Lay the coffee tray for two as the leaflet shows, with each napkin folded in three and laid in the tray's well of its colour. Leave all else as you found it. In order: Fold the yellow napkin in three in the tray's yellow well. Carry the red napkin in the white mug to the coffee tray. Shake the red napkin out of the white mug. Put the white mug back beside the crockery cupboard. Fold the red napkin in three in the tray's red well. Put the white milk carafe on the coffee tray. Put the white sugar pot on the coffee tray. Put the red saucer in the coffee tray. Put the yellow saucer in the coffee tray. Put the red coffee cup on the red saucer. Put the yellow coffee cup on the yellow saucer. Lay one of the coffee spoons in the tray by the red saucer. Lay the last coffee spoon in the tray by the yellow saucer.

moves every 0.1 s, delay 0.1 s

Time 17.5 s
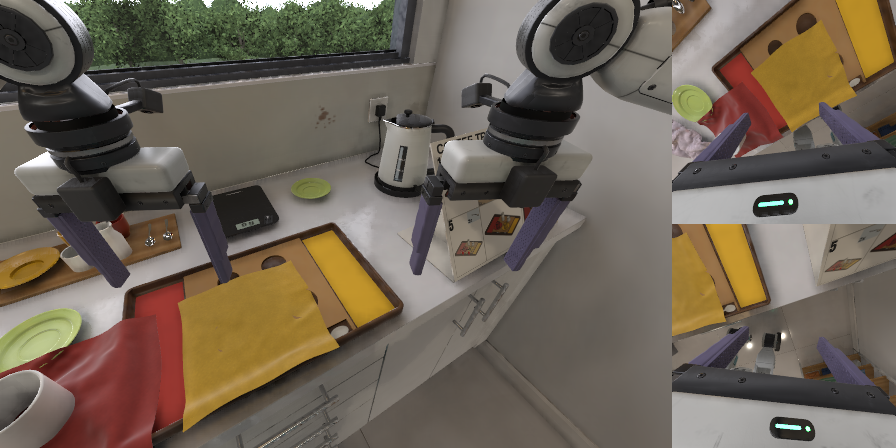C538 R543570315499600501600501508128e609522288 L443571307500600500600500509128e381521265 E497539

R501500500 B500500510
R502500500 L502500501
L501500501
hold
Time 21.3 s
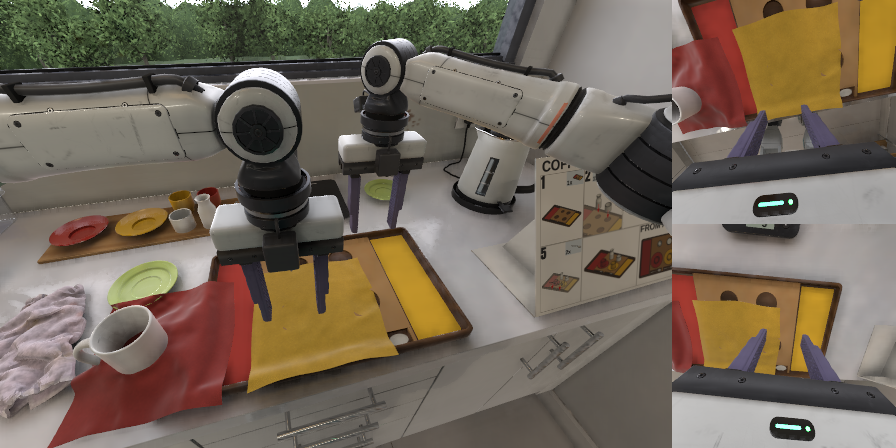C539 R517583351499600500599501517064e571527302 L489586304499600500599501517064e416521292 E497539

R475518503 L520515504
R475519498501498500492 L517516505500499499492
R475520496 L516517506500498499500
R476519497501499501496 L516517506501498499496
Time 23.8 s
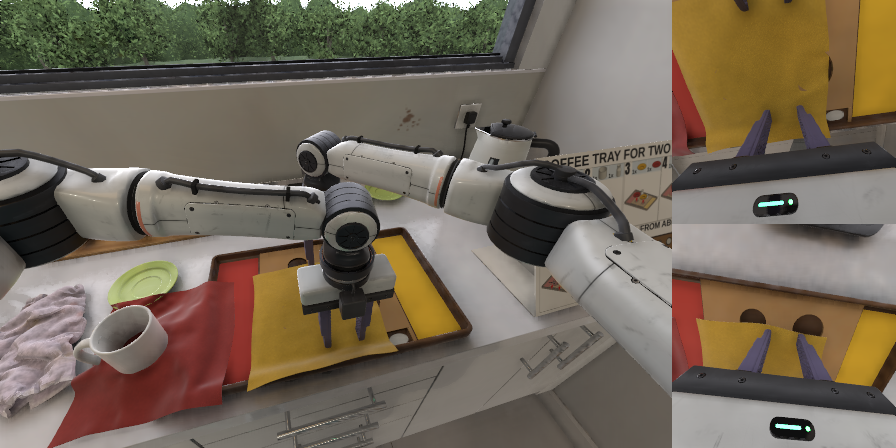C539 R495612350499600501598501522048e554541303 L504613309500600500598500522048e431534297 E497539

R500504500500500500495 L500504500499500500495
hold
hold
hold
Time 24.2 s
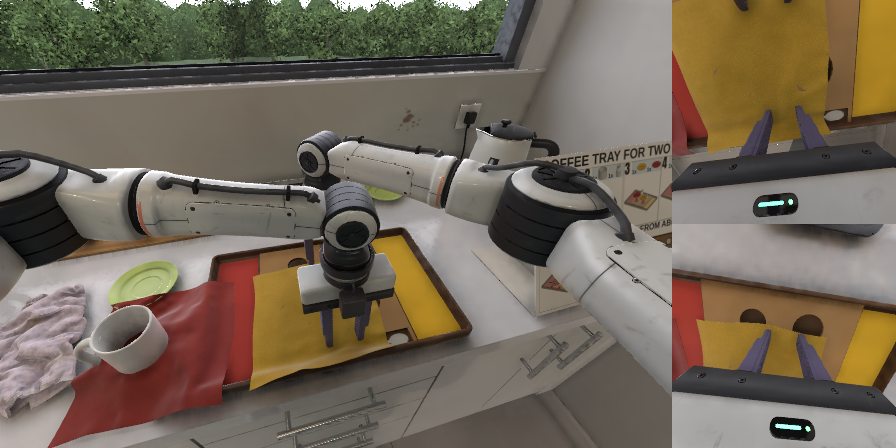C539 R495612350499600501598501522044e554541303 L504613309500600500598500522043e431534297 E497539

L500503500
hold
R501504500499500499495 L500503500500500500495
hold
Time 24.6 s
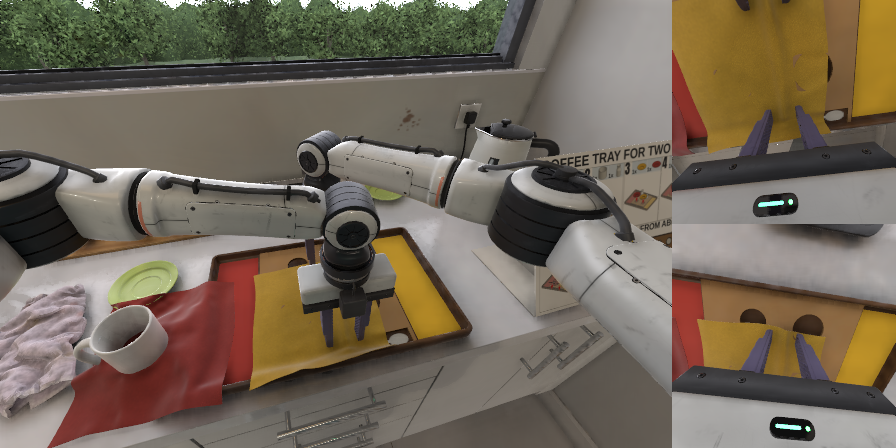C539 R495612350499600501598501522038e554541303 L505613309500600500598500522038e431534297 E497539

R501504500500500500500
hold
R501504500500500499495 L499504500500500500495
hold
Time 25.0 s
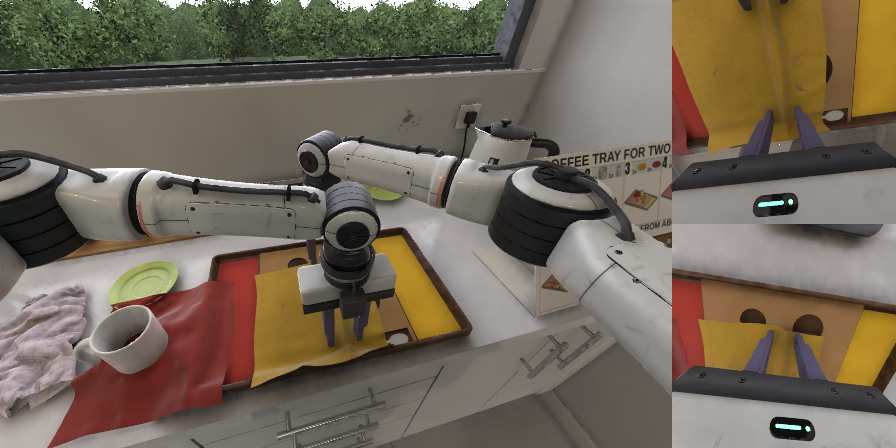C539 R495612350499600501598501522033e554541303 L505613309500600500598500522033e431534297 E497539

L499503500
hold
R500504500499500500495 L500503500499500500495
hold
L500504500
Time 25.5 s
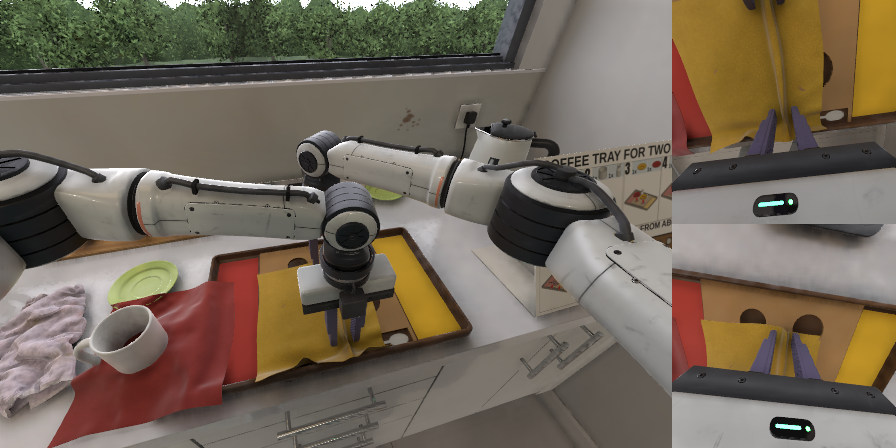C539 R495612350499600501598501522028e554541303 L504613309500600500598500522028e431534297 E497539

hold
R500504500500500500495 L499503500500500500495
hold
R501505500
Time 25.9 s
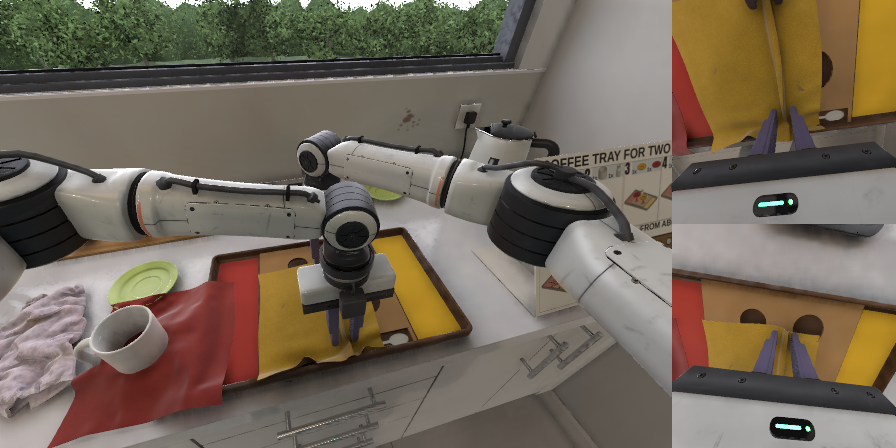C539 R495612350499600501598501522023e554541303 L504613309500600500598500522023e431534297 E497539

R501504500 L500504500
R501504500500500499495 L500504500500500500495
hold
hold
L499503500
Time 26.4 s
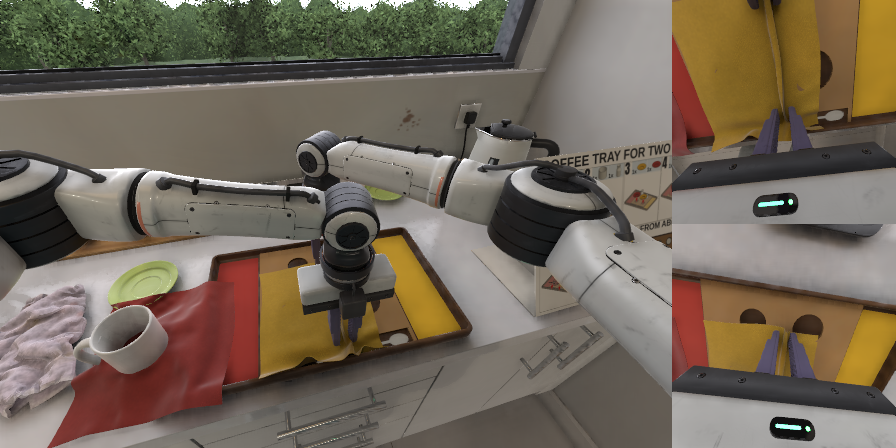C539 R495612350499600502598500522018e554541303 L505613309500600500598500522018e431534297 E497539

R500505500499500500495 L499503500499500500496
hold
R500504500 L500504501
hold
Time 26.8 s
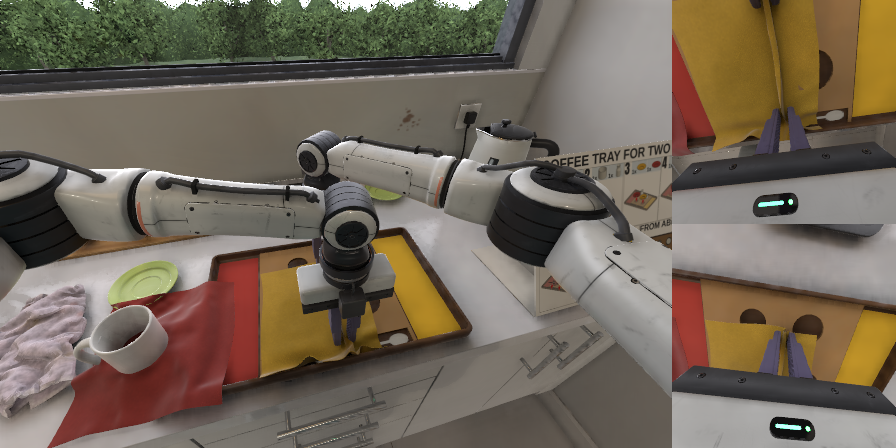C539 R495612350499600501598501522014e554541303 L504613309500600500598500522014e431534297 E497539

R500504500500500500496 L500503500500500500495
hold
hold
L500504500
R501504500499500500497 L500504500500500500497
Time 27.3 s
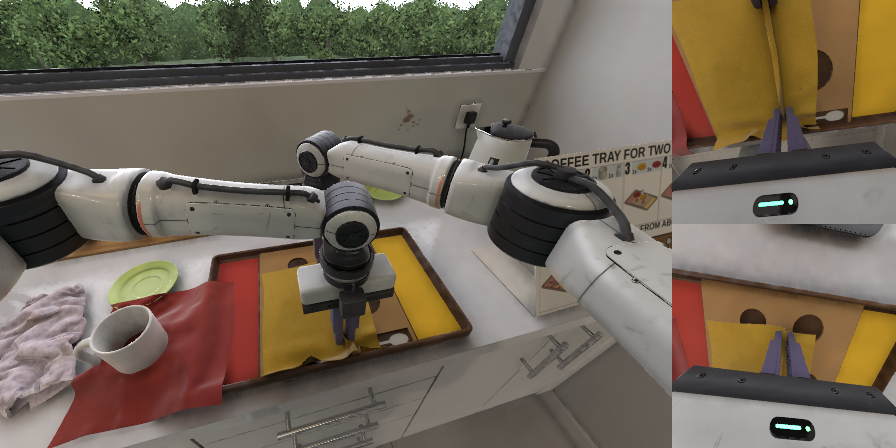C539 R495612350499600501598501522009e554541303 L504613309500600500598500522009e431534297 E497539

hold
R500505500500500500503 L499503500500500500504
hold
R500504500500500499495 L500504500499500500495
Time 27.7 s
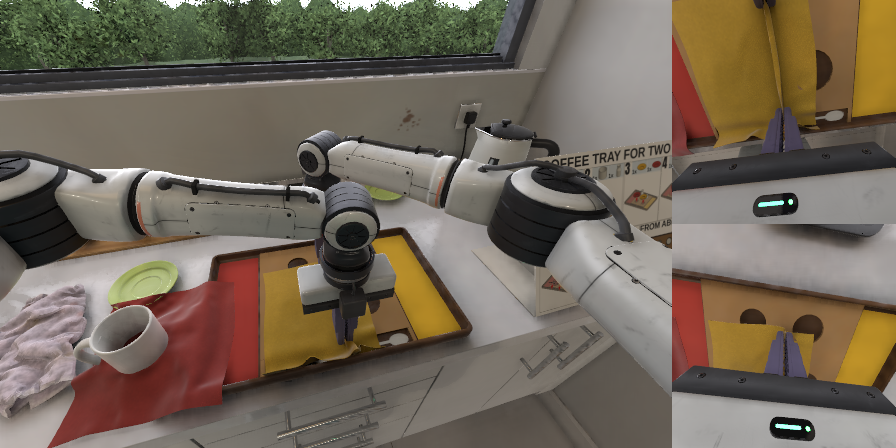C539 R495612350499600501598501522004e555541303 L504613309500600500598500522004e431534297 E497539

hold
R501504500499500500500
R501504500 L499503500
hold
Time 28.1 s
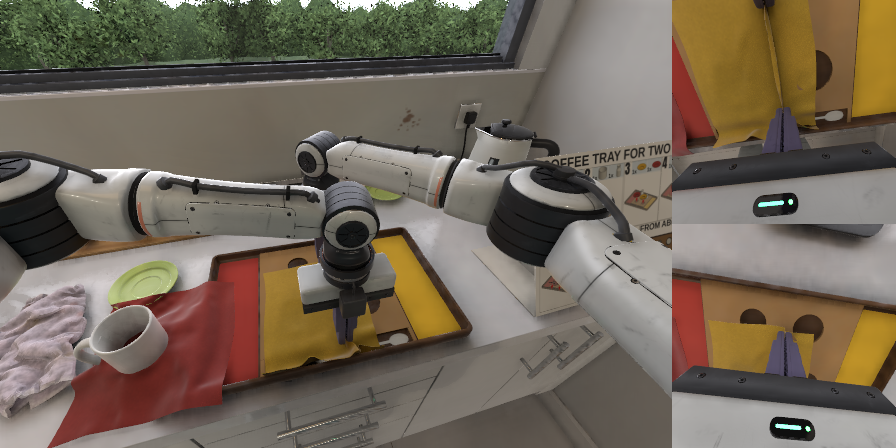C539 R495612350499600501598501522002e554541303 L505613309500600500598500522002e431534297 E497539

hold
L499504500
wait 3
R501503501 L499501500
R501500501 L499499501
R501495502 L500493503
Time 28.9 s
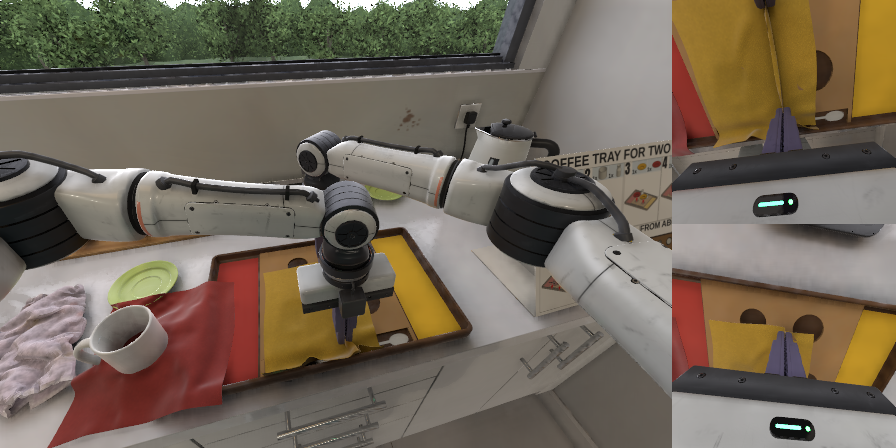C539 R495612350499600501598501522002e554541303 L504612309500600499598500522002e431534297 E497539

R501489504 L501488504
R500486504 L501486503
R500485505 L500485504
R501485505 L500485505
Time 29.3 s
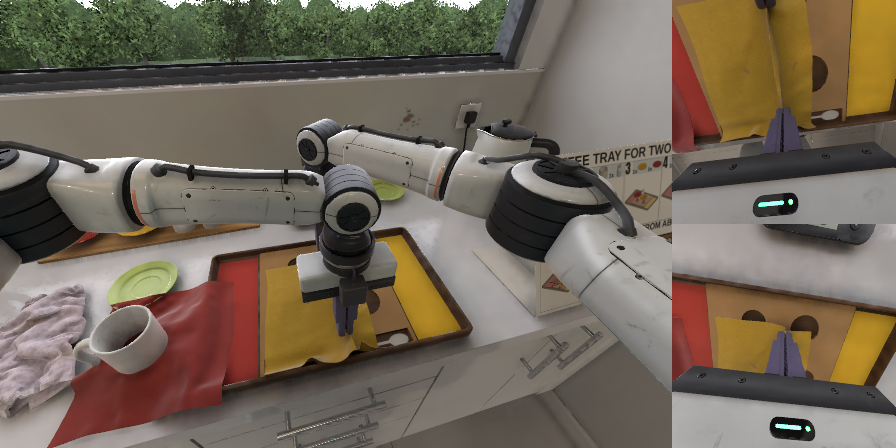C539 R495606352499600501598501522002e553538303 L504606310500600500598500522002e431531297 E497539

R503486505 L502486505
R504486506500500499500 L504486506501500500500
R505486507501500499500 L505486507502500499500
R506487507502500498500 L506487507502500498500
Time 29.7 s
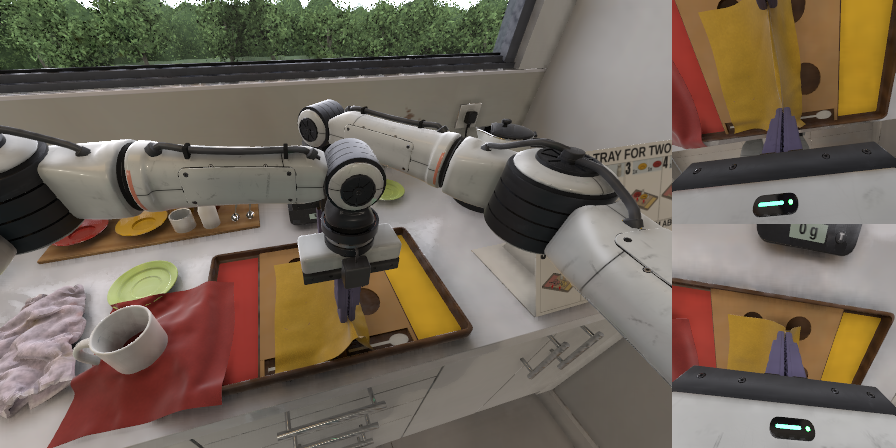C539 R497600354500600501598500522002e552535303 L506600313500600501598499522002e432529296 E497539

R508488508502501497500 L507487507502500498500
R508488509502501497500 L508488509502500497500
R509488510503500497500 L510488510502500497500
R511488510503500497500 L511489509503500497500
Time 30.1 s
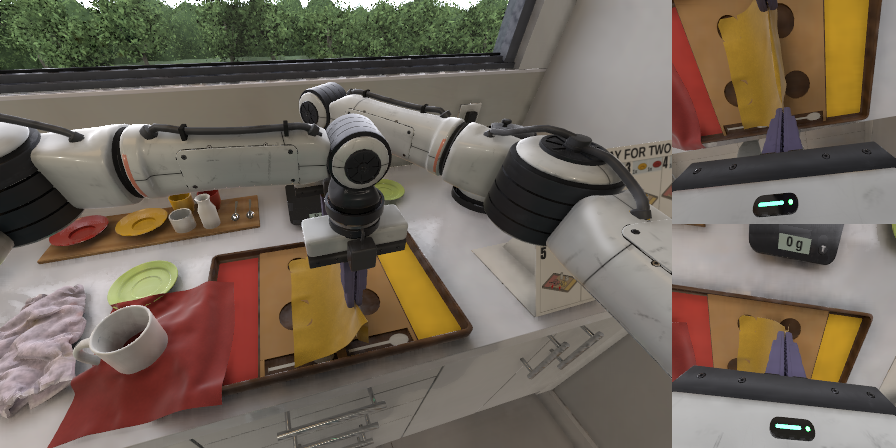C539 R501594358504600504598495521002e550532302 L509595317504600503597495522002e433527296 E497539

R512490509502500497500 L512491508503500497500
R513492508502500497500 L513492508502500497500
R513493508503500496500 L514493507502500496500e507495500
R515495507503500496500 L515495506502500496500
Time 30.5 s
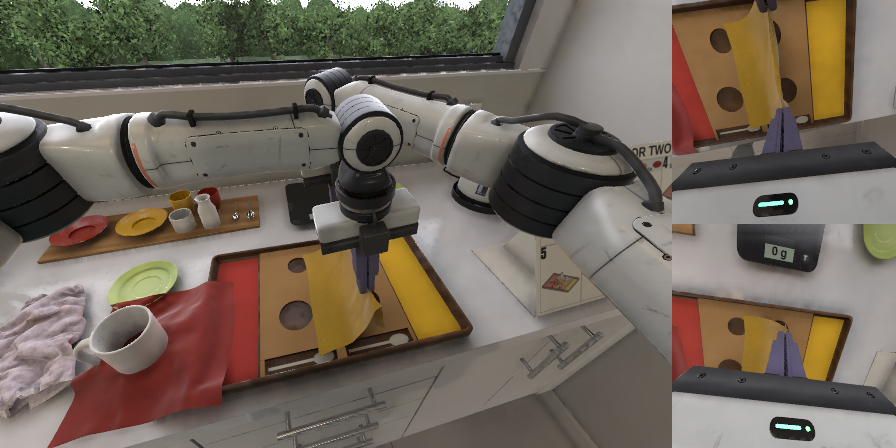C539 R506590362509599508597489521002e551529302 L515591320509599507597490522002e436525296 E497539

R516496505502500496500 L516496506502501496500
R517498505501500496500 L518498505502501496500
R518499505501500496500 L518499505502500496500
R518499505502501496500e509495500 L518499505502500496500
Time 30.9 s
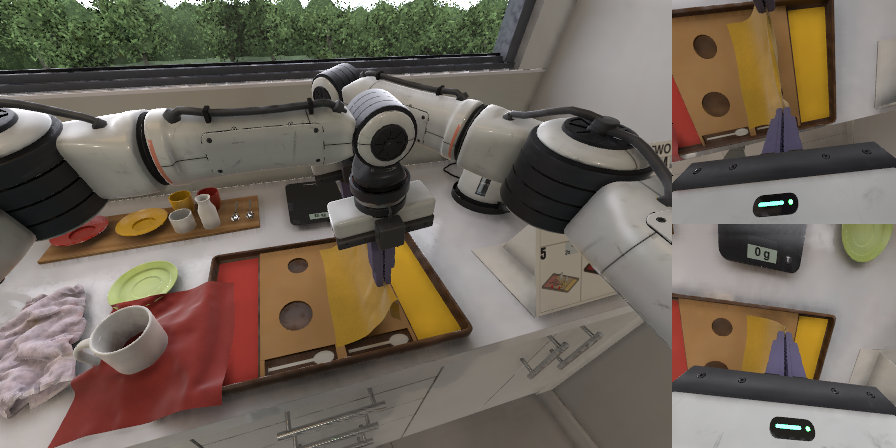C539 R514589364515598510596483521002e554529302 L523590323515598510596484521002e440526296 E497539

R518499505502501496500 L518499504502500495500
R518499505502500496500 L519500504502500495500
R519500505502500496500 L519500504502501496500
R519500505502501496500 L519499504502501496500
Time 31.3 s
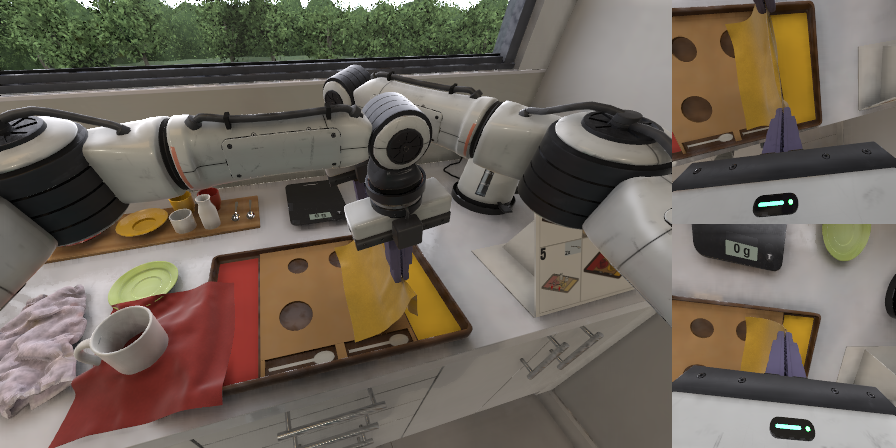C538 R520592366521597513595477521002e558530303 L529592325520597513595477521002e443530295 E497539

R519499505502501496500 L519499504502500496500
R518499505502500496500 L519499505502500496500
R519500504502500496500 L519499505502500495500
R518500504502500496500 L518499504502500496500
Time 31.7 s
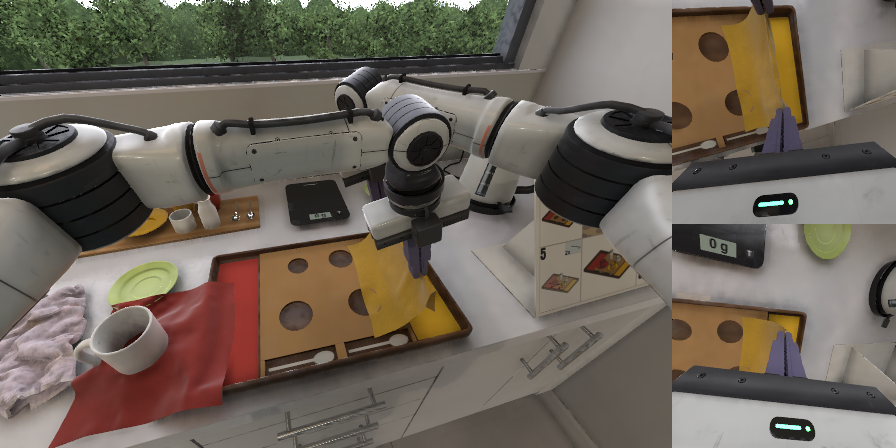C538 R528591368526595516594471520002e562530303 L538592327526595515593471520002e448531295 E497539

R516499504501500496500 L516499504502501496500
R512499503501500497500 L512500503
R508499502501501498500 L507500502501500498500e503498499
Re500496499
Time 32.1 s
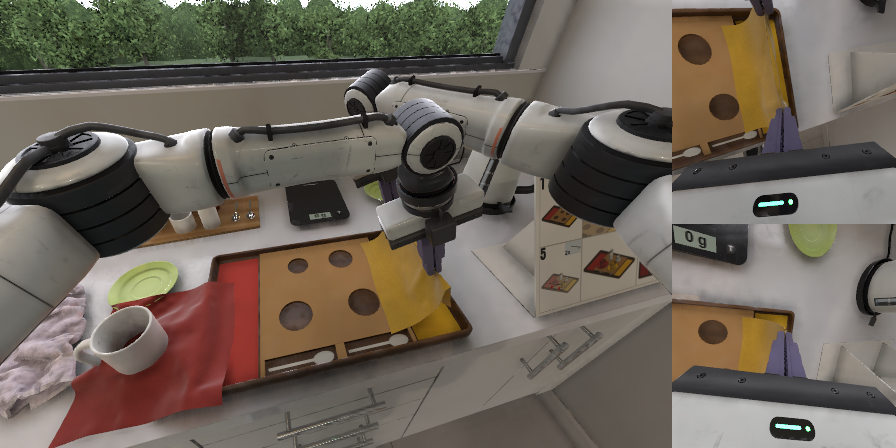C538 R533591369530594518592466519002e564530303 L543592328530594517592467519002e451532295 E497539

hold
hold
R500501500
hold
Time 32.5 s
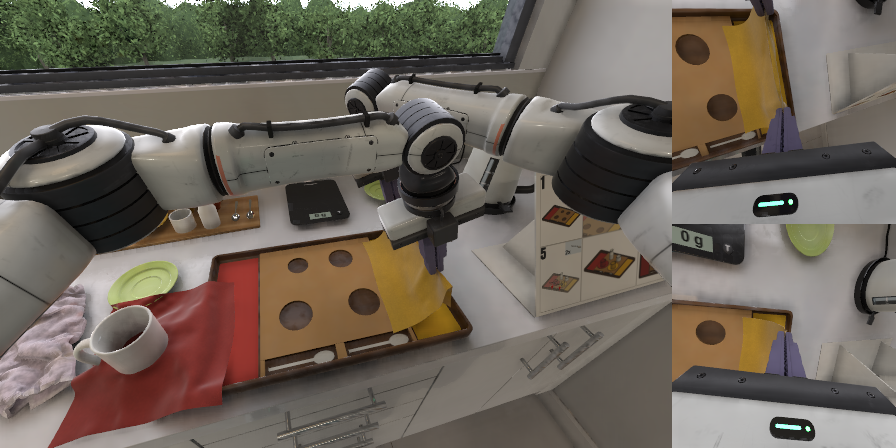C539 R536588369531594517593466517002e565526302 L545589328531594517593467517002e451528296 E497539

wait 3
R501500501 L502499500
R502500501 L504499501500500499500
R504500501501499499500 L507499502
R506500502501499498500 L510499502501500498500
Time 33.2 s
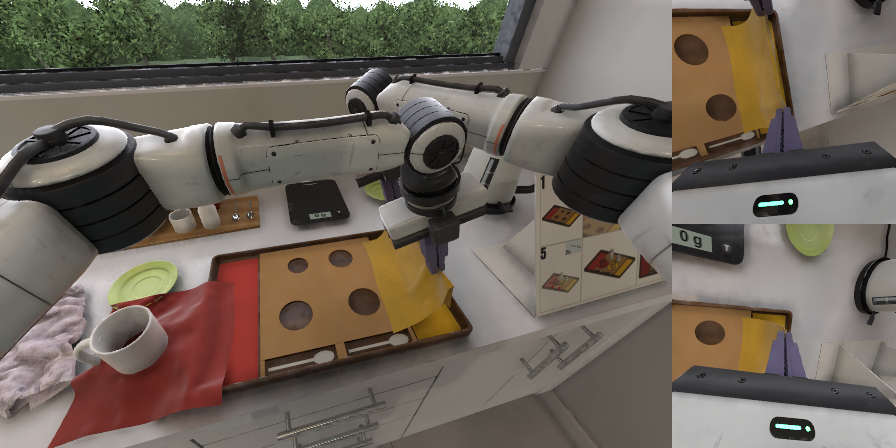C539 R537588369531593517593466517002e566526302 L546589328531594517592466518002e453529296 E497539

R507500502501500498500 L511499502501500498500
R507501502 L511499503501500498500
R507501502501500498500 L511498503501501498500
R506501502 L510498503501500498500
